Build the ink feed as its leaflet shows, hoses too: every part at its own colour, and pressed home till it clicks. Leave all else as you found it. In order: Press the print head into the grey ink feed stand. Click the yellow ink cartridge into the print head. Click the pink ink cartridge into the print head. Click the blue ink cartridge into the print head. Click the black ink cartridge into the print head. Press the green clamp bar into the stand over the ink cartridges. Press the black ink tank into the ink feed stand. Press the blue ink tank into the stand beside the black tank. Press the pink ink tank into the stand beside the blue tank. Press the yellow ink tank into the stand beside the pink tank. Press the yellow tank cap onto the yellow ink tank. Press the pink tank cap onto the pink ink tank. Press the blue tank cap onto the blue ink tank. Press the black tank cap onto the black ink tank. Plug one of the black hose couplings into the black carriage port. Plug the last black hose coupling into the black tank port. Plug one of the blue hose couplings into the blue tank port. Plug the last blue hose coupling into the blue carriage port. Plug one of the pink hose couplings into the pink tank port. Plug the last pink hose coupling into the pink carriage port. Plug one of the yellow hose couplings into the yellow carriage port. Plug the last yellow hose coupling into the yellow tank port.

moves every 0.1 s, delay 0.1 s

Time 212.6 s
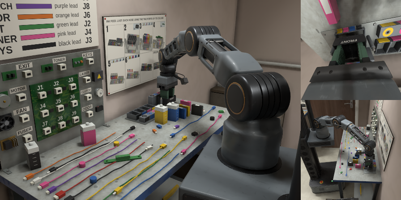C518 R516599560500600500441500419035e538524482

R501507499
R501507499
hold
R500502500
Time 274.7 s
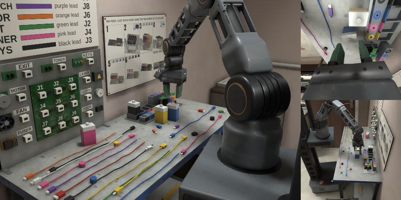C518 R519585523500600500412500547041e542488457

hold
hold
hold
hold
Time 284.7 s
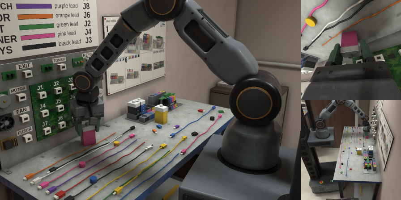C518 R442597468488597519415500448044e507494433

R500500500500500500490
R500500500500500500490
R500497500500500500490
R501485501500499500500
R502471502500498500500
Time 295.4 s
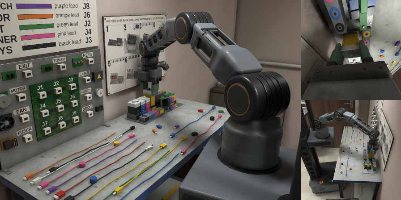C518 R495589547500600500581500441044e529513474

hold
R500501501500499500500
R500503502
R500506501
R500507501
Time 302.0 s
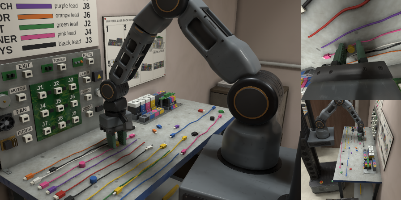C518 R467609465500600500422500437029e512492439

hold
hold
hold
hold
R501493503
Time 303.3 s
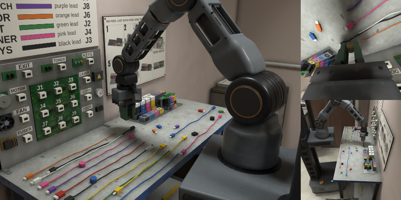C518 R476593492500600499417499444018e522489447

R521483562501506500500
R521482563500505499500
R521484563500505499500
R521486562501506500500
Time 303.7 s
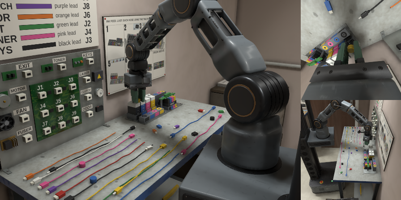C518 R485586519500600499413500451018e527495458

R522489560501506500500
R519497550501505500500
R512510532
R505514516501501500500
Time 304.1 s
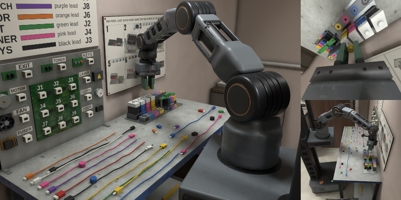C518 R494581543500600499409500458018e530507470

R501510505
R500504501
R499502499
hold
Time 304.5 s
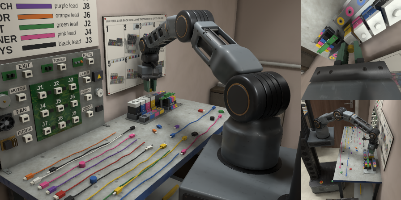C518 R496586547500600500409500459018e530511473

hold
hold
R500503499
R500506498
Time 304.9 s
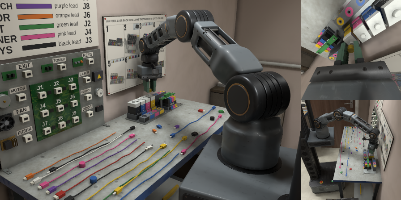C518 R495586547500600500409500459018e530511473

R499508498
R498509499
R499510499
R499510500
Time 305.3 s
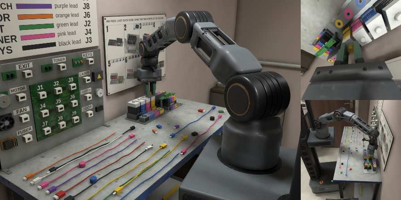C518 R495589546500600500409500459018e529512473

R500506500
hold
R500503500
R500501499
hold
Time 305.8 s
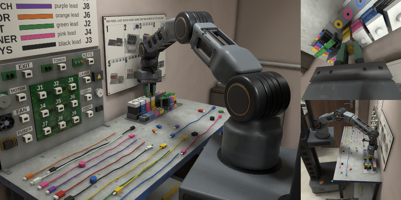C518 R495590546500600501409500459018e529513474

hold
R500501500499501500514
R500501500499501500507
hold
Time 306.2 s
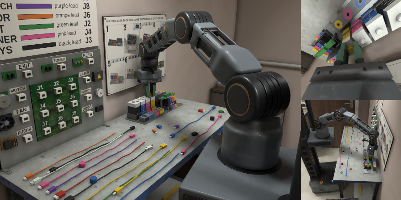C518 R495590546500600500409500459018e529513474

hold
hold
hold
hold
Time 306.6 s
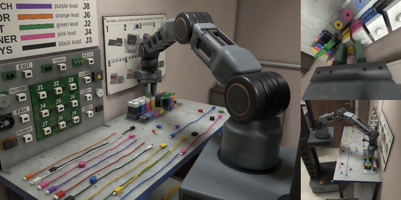C518 R495591546500600500409500460025e529513474

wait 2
R498487497
R496477491500501500500
R488478472500503500500
R480489453500505500500
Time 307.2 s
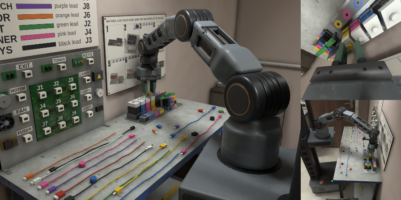C518 R494586545500600500408500460025e529510472

R476498443500507500500
R477504441500508500500
R476508442500508500500
R474508443499508500500
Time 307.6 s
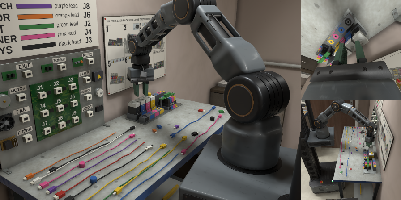C518 R485584523500600500405500469025e527496459

R475507442499508500500
R476507440499508500500
R476507441500507500500
R475507442500507500500
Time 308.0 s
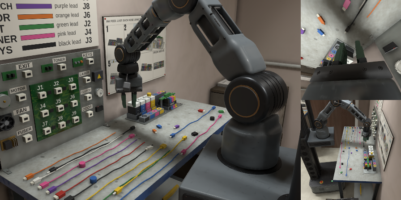C518 R474587498500600500402500480025e523489448

R474507442499508500500
R473507443499508500500
R473507444500508500500
R473507443500508500500
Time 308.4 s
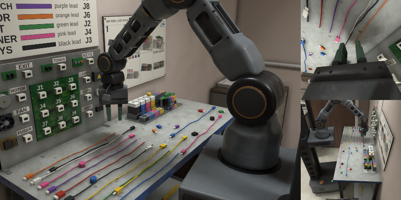C518 R463590474500600500400500491025e518487437

R474508442499507501500
R476509443499507501500
R477512444499507500500
R478514447500507500500
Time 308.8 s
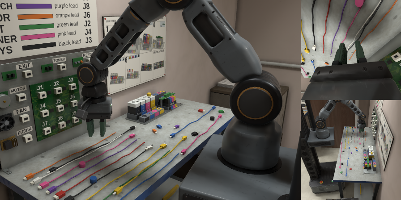C518 R453593450500600500400500503025e512488427

R484519463500505500500
R489521479499503501500
R495516493
R498508498
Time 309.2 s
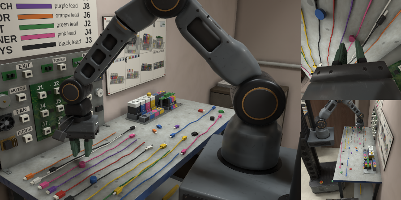C518 R445601433500600500401500510025e505492421

R500502500500500500500
hold
hold
hold
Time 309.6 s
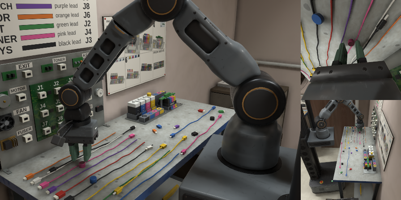C518 R445603432500600500401500511025e504493421

hold
R500512501500500500504
R500522502
R499518502
hold
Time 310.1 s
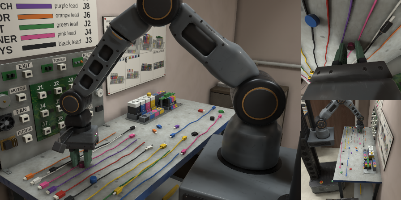C518 R445609433500600500401500511026e502496422

R500500501
hold
hold
hold
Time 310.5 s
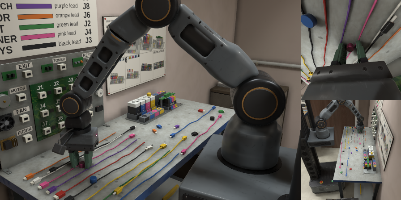C518 R445609433500600500401500511029e501497422

R501500500500500500471
hold
hold
hold
hold
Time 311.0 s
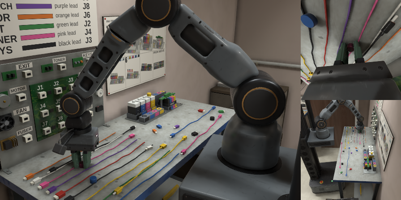C518 R445609433500600500401500511018e501497422

hold
R500498500
R501488503
R503478510
R510474527
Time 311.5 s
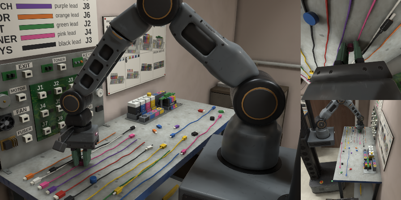C518 R445606434500600500401500511018e502496422

R517477542
R522481551
R522484552
R522488552
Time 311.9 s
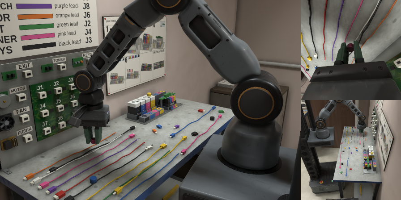C518 R453597452500600500401500511018e510490428

R523490552
R524491554
R523490556
R523489556
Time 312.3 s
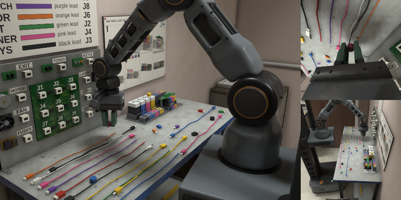C518 R462592474500600500401500511018e516488437

R524489556
R522488557
R520488558
R519489557
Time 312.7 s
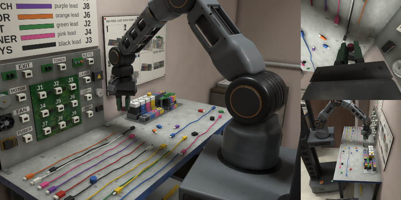C518 R472587498500600500401500511018e521490447

R519490553
R519490552
R519491554
R520494554
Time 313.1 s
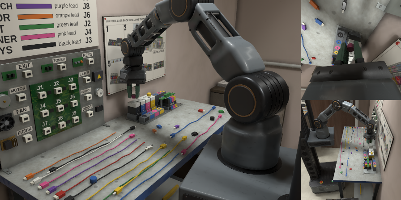C518 R480583521500600500401500511018e524496457

R520499549
R516508533
R510515518
R504513507
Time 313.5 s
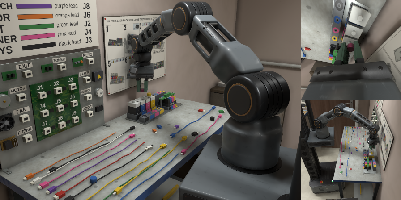C518 R488584539500600499401500511018e527506468

R501506502
R500502499
R500501499
hold
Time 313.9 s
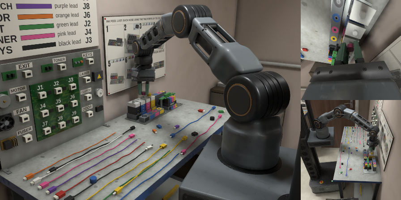C518 R489587539500600500401500511018e527508470

hold
R500502501
R500504502
R501507502
R501508501
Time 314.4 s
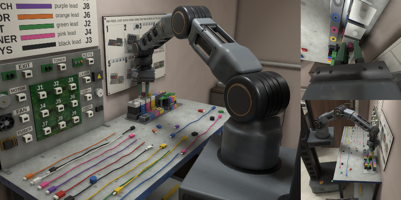C518 R489588540500600500401500511018e527509470

R501509500
R500509499
R500507499
hold
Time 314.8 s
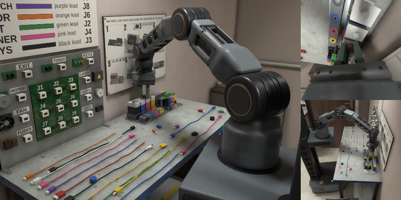C518 R489591540500600500401500511018e526510471

R499502500
R499500500
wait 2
R500500500500500500515
R500500500500500500507
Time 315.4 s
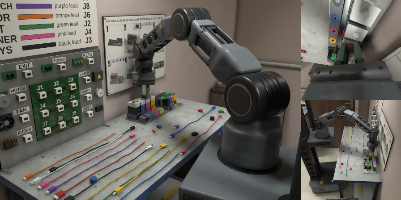C518 R489590540500600500401500511018e526510471

hold
hold
hold
hold
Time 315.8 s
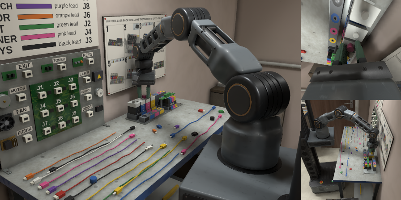C518 R489591540500600500401500511025e526510471

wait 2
R499489497
R498480491
R495480473
R491488454
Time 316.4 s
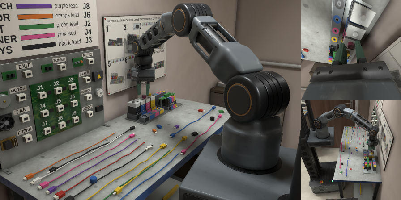C518 R489585537500600500401500511025e527507469

R488496443
R487501441
R486504442
R485505442
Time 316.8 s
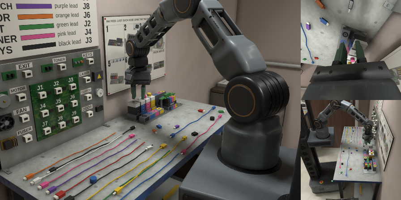C518 R483584514500600500401500511025e527493456

R484506442
R482507442
R482506441
R484506440
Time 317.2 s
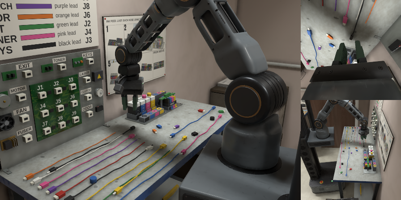C518 R476587489500600501401500511025e525486444

R485505440
R485505441
R484505442
R485506442
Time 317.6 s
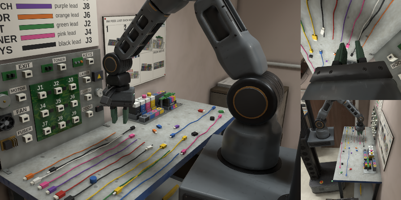C518 R470589464500600501401500511025e524482433

R485506442
R485506441
R485507440
R484509438
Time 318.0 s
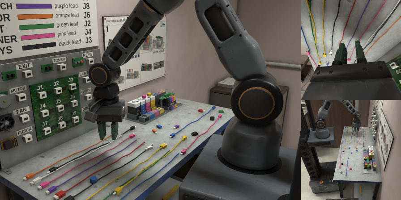C518 R464591440500600501401500511025e521481423

R484514440
R485518446
R490522463
R495522480
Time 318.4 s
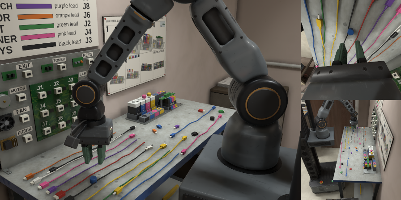C518 R458597416500600501401500511025e515484414

R498516493
R499508498
hold
hold
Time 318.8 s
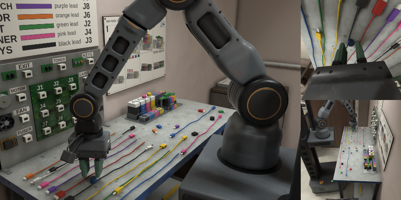C518 R457603413500600500401500511025e510487412

hold
R499510502500500500504
R499520502
R500517502
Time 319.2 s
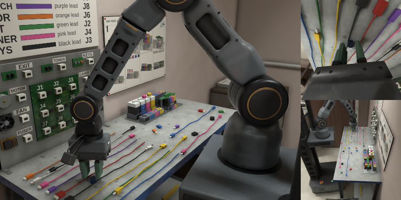C518 R457606413500600500401500511025e509488412

hold
hold
hold
hold
hold
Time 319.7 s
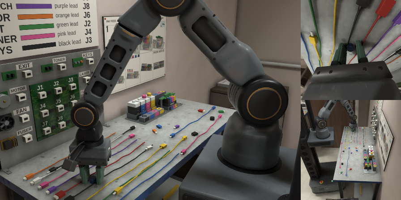C518 R457609414500600500401500511029e506490412

R500500500500500500471
hold
hold
hold
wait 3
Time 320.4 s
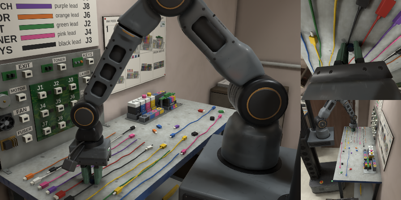C518 R457609414500600500401500511018e506490412

hold
R500493502
R502481506
R505474519
R510475539
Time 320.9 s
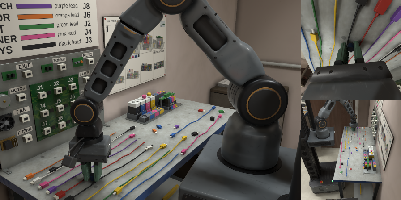C518 R457605415500600500401500511018e509488412

R513480554500500500500
R515484559
R516488560
R515492561
